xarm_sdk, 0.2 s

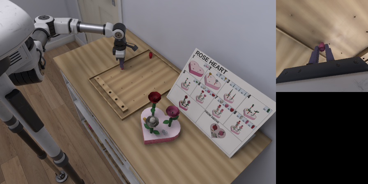R 720 -65 47, 0 0 -100, -86 -52 0, 21. Base. Camera 3 -637 858, 55 35 -76, 54 -84 0
arm.set_servo_cartesian([719.9, -65.3, 47.3, -179.8, 0.0, -59.0])
arm.set_gripper_position(159)
base.move(0.0, 0.0, 0.0)

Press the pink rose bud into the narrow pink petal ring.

arm.set_servo_cartesian([719.9, -65.4, 47.2, -179.8, 0.0, -59.0])
arm.set_gripper_position(0)
base.move(-0.3, -0.1, 0.0)
